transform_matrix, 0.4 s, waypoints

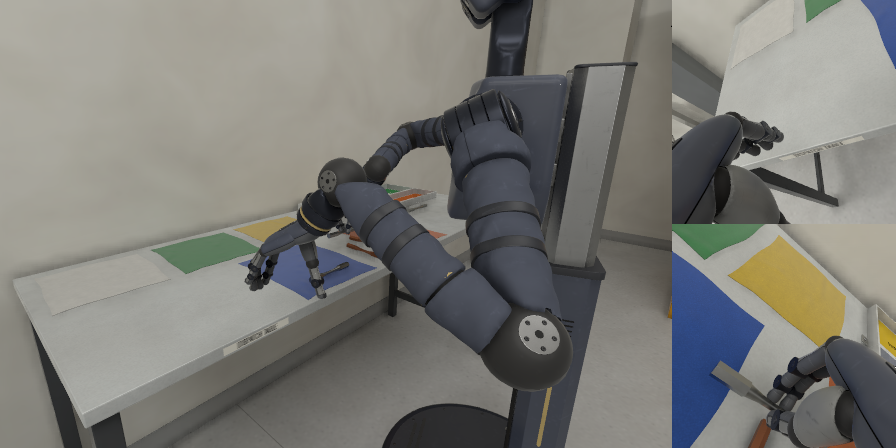R 451 -138 866, 0 0 -100, 94 -33 0, 4, tips 15 38 125, 24 57 125, 7 57 126, -10 43 56, -22 42 51. L 350 357 916, 0 0 -100, -100 0 0, 96, tips 15 12 123, 21 -106 124, 4 -106 125, -13 -107 122, -28 -104 102. Base. Camera 32 875 1211, 39 -87 -29, -91 -41 0
right matrix: 0.330 0.944 0.002 0.451 0.944 -0.330 -0.002 -0.138 -0.001 0.002 -1.000 0.866; gripper: 0.004; thumb: 0.015 0.038 0.125; index: 0.024 0.057 0.125; middle: 0.007 0.057 0.126; ring: -0.010 0.043 0.056; little: -0.022 0.042 0.051
left matrix: 0.000 -1.000 0.000 0.350 -1.000 0.000 0.001 0.357 -0.001 0.000 -1.000 0.916; gripper: 0.096; thumb: 0.015 0.012 0.123; index: 0.021 -0.106 0.124; middle: 0.004 -0.106 0.125; ring: -0.013 -0.107 0.122; little: -0.028 -0.104 0.102
base: 0.000 0.000 0.000

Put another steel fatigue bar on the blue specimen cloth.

right matrix: 0.329 0.944 0.002 0.444 0.944 -0.329 -0.001 0.008 0.000 0.002 -1.000 0.858; gripper: 0.000; thumb: 0.017 0.059 0.118; index: 0.022 0.048 0.122; middle: 0.006 0.046 0.121; ring: -0.010 0.042 0.056; little: -0.021 0.041 0.051
left matrix: 0.000 -1.000 0.000 0.350 -1.000 0.000 0.000 0.357 0.000 0.000 -1.000 0.916
